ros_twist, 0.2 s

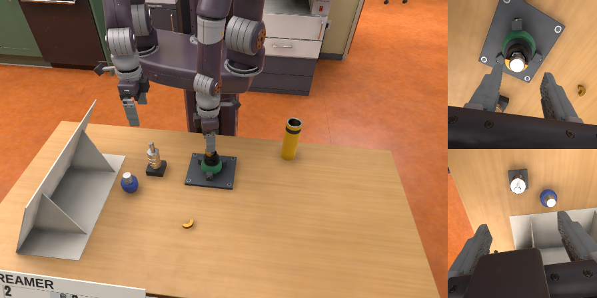R 326 -69 283, 0 0 -100, 97 26 0, 94. L 272 136 163, 1 0 -100, 90 44 1, 53. Base. Camera 978 395 893, -67 -20 -71, -29 96 1

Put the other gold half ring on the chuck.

right_twist: {linear: {x: 0.000, y: 0.000, z: 0.000}, angular: {x: 0.00, y: 0.00, z: 0.00}}
right_gripper: {position: 0.094}
left_twist: {linear: {x: 0.088, y: 0.000, z: 0.000}, angular: {x: 0.00, y: 0.00, z: 0.70}}
left_gripper: {position: 0.053}
cmd_vel: {linear: {x: 0.000, y: 0.000}, angular: {z: 0.00}}
